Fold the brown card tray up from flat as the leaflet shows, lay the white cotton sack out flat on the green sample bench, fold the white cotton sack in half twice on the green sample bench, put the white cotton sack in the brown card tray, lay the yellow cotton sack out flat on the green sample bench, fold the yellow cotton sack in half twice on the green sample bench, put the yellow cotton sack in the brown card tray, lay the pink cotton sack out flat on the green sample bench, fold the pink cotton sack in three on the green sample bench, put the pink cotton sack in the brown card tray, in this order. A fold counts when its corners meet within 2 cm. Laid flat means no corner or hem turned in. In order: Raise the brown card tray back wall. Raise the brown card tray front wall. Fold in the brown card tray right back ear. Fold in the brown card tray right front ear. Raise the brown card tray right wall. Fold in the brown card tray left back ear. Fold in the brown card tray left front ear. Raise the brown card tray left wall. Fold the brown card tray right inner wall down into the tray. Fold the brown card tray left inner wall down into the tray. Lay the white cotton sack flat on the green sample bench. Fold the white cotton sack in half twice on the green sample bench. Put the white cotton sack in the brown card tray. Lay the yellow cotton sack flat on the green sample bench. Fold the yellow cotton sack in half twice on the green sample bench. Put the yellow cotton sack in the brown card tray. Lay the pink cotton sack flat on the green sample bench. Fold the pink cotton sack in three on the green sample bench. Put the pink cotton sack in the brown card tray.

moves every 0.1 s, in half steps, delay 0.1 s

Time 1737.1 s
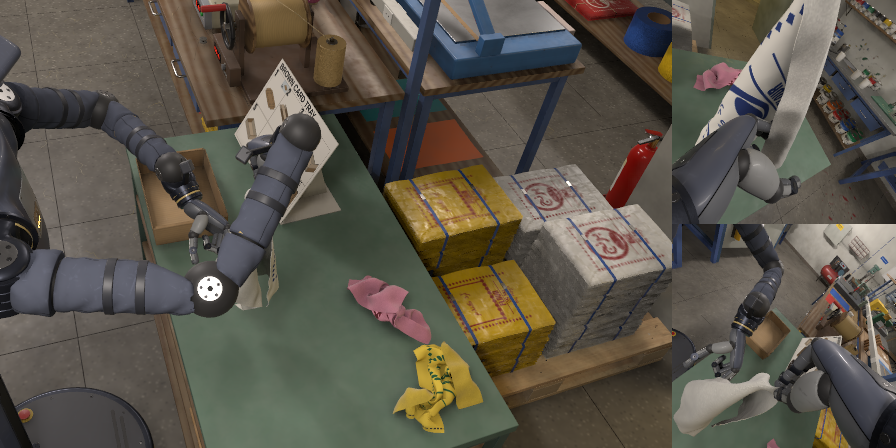C545 R486736511500600500446500584000t513538625i518549625m506544623r490543556l478542551e470728433 L460782496498545411404474490040t515481625i524425625m506426626r490460566l478461559e383765594

hold
hold
hold
hold
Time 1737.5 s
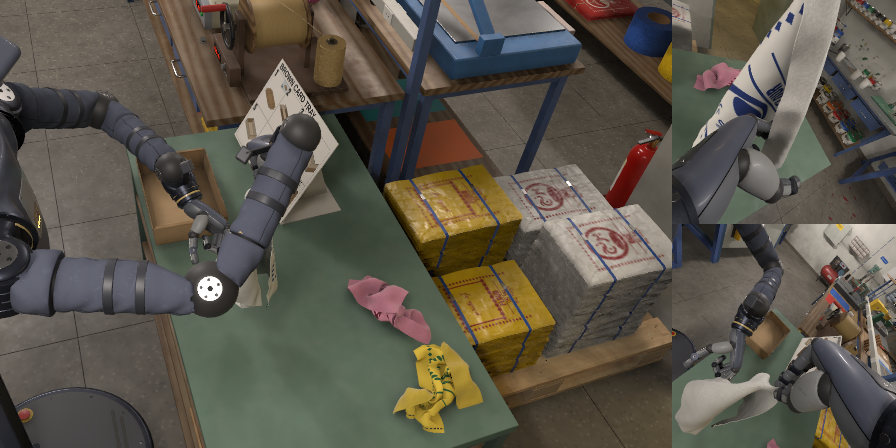C545 R486736511500600500446500584000t513538625i518549625m506544623r490543556l478542551e470728433 L460782496498545411404474490040t515481625i524425625m506426626r490460566l478461559e383765594

hold
hold
hold
hold
